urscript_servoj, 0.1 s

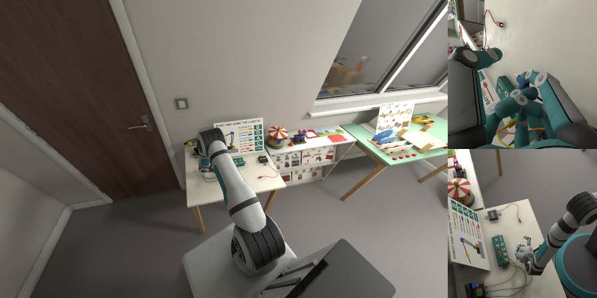R joints 7 69 89 -67 58 14, 539 -251 54, -20 -76 -62, 74 30 -60, 46, tips 0 -61 146, 10 -6 147, -12 -18 91, -8 8 147, 14 5 119. Torso joints 737. Base. Camera 13 144 965, 60 -37 -71, -52 -86 0
servoj([0.1157, 1.2084, 1.5503, -1.1643, 1.0043, 0.2452])
rq_move(180)
set_thumb([0.000, -0.061, 0.146])
set_index([0.010, -0.006, 0.147])
set_middle([-0.012, -0.018, 0.091])
set_ring([-0.008, 0.008, 0.147])
set_little([0.014, 0.005, 0.119])
set_torso([0.737])
set_base([0.000, 0.000, 0.0000])

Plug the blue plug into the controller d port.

servoj([0.1754, 1.1221, 1.6045, -1.1172, 0.8928, 0.2282])
rq_move(204)
set_index([-0.001, 0.002, 0.139])
set_middle([-0.012, -0.017, 0.094])
set_ring([0.002, -0.003, 0.138])
set_little([0.016, 0.006, 0.115])
set_base([0.000, 0.000, 0.0001])
